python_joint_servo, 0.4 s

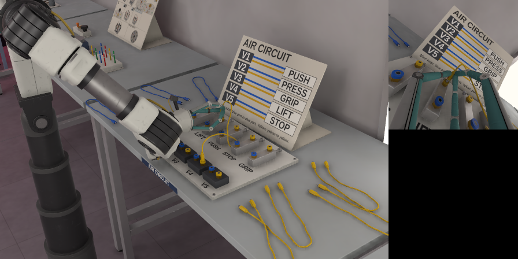R joints 42 25 -105 84 -53 -69 -154, 609 29 74, 97 19 -13, 21 -97 11, 6, tips 0 -12 198, 8 6 198, 0 6 196. Torso joints 520. Base. Camera -86 -1457 902, 32 82 -48, 91 -40 -7
arm.servo_j([0.741, 0.440, -1.840, 1.470, -0.919, -1.197, -2.686])
arm.gripper.move(0.006)
arm.move_thumb(0.000, -0.012, 0.198)
arm.move_index(0.008, 0.006, 0.198)
arm.move_middle(0.000, 0.006, 0.196)
torso.move(0.520)
base.move(0.000, 0.000, 0.000)

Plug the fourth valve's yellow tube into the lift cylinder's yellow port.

arm.servo_j([0.733, 0.436, -1.848, 1.442, -0.914, -1.182, -2.672])
arm.gripper.move(0.032)
arm.move_thumb(0.000, 0.014, 0.187)
arm.move_index(-0.023, -0.014, 0.181)
arm.move_middle(0.022, -0.013, 0.182)
